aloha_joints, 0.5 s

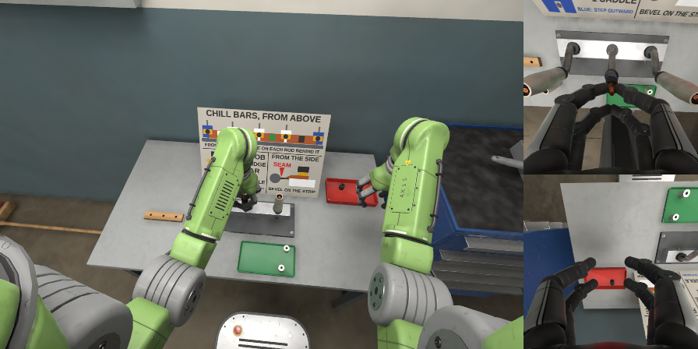R joints 13 -24 92 42 124 142 21, 474 -288 1023, 0 0 -100, -1 100 0, 40, tips 18 -28 147, 18 28 147, -18 28 146, -18 -28 146. L joints -15 -24 79 53 126 140 -128, 460 93 980, 0 0 -100, 2 -100 0, 7, tips 18 12 145, 18 -10 144, -18 -4 145, -18 5 145. Torso joints 801. Base. Head 5 55. Camera 107 5 1636, 57 5 -82, 9 -100 0
[-0.269, -0.415, 1.384, 0.933, 2.194, 2.448, -2.232, 0.05, 0.018, 0.012, 0.145, 0.018, -0.010, 0.144, -0.018, -0.004, 0.145, -0.018, 0.005, 0.145, 0.227, -0.419, 1.607, 0.741, 2.169, 2.486, 0.361, 0.32, 0.018, -0.028, 0.147, 0.018, 0.028, 0.147, -0.018, 0.028, 0.146, -0.018, -0.028, 0.146, 0.801, 0.000, 0.000, 0.000, 0.086, 0.959]

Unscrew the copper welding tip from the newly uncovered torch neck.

[-0.278, -0.405, 1.344, 0.981, 2.170, 2.476, -2.026, 0.00, 0.018, -0.019, 0.126, 0.018, 0.029, 0.116, -0.018, 0.038, 0.110, -0.018, -0.037, 0.111, 0.226, -0.423, 1.609, 0.744, 2.169, 2.486, 0.361, 0.32, 0.018, -0.028, 0.147, 0.018, 0.028, 0.147, -0.018, 0.028, 0.146, -0.018, -0.028, 0.146, 0.801, 0.000, 0.000, 0.000, 0.087, 0.959]
